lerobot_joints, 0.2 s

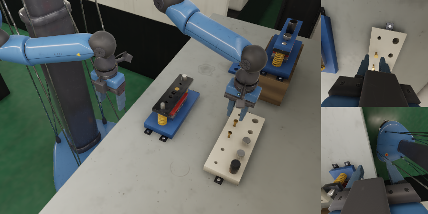R joints -40 -13 113 0 -100 115, 290 -40 99, 0 0 -100, -97 -26 0, 68. L joints 1 30 54 0 -85 104, 608 222 83, -1 0 -100, 97 26 -1, 32. Torso joints 823. Base. Camera 878 -406 789, -48 49 -73, 71 71 0
{"right_j1.pos": -40.2, "right_j2.pos": -13.1, "right_j3.pos": 112.8, "right_j4.pos": -0.1, "right_j5.pos": -99.8, "right_j6.pos": 115.0, "right_grip.pos": 72, "left_j1.pos": 0.7, "left_j2.pos": 30.4, "left_j3.pos": 54.5, "left_j4.pos": 0.0, "left_j5.pos": -85.3, "left_j6.pos": 104.3, "left_grip.pos": 34, "t1.pos": 822.7, "forward.pos": 0.0, "left.pos": 0.0, "turn_left.pos": 0.0}

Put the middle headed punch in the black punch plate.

{"right_j1.pos": -40.2, "right_j2.pos": -13.1, "right_j3.pos": 112.9, "right_j4.pos": -0.1, "right_j5.pos": -99.8, "right_j6.pos": 115.0, "right_grip.pos": 72, "left_j1.pos": 0.8, "left_j2.pos": 31.7, "left_j3.pos": 51.9, "left_j4.pos": -0.1, "left_j5.pos": -83.6, "left_j6.pos": 104.1, "left_grip.pos": 34, "t1.pos": 822.6, "forward.pos": 0.0, "left.pos": 0.0, "turn_left.pos": 0.0}
